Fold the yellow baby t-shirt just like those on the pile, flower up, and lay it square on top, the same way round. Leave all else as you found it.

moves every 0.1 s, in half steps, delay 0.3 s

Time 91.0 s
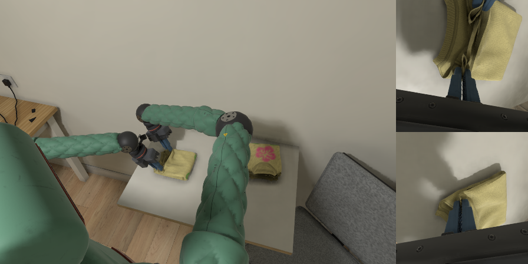C546 R458747454541587474584453474003e524649392 L450747428549587501585453475004e300685401

R509498496504500513500 L508496494504500516500
R506496495504500513514e516506496 L504496496505500515507
R500498496506500521508 L500498496506500521500
R493498499510500529515 L495498498510500529514e542502531
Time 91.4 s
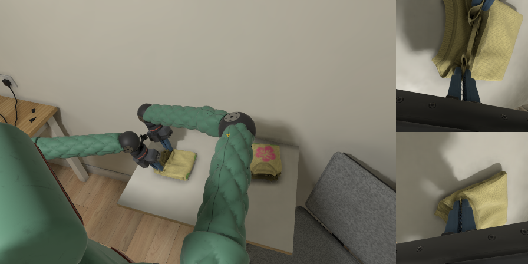C546 R459747454536590475586458473003e529649390 L451746428544590502587458474004e304686404

R494498501507500523500 L494496501508500525500
R495498498504500516515 L494498501505500515508
R490500498504500513500 L492500502504500513500
R491498500504500513507 L492498502504500513507
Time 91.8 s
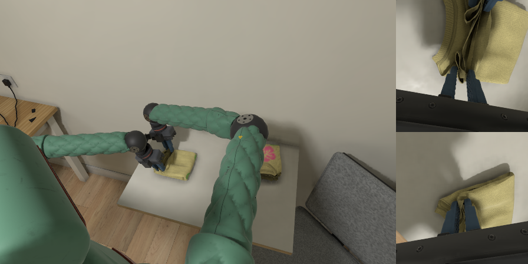C546 R459747454521596480592474471017e538650388 L450747428528596507593475472018e310686409

R494496501504500513500 L494498501504500513500
R493496499504500512508 L493498499504500512508
R493496499502500508500 L493496499502500508500
R493496499503500505507 L494496501501498506507
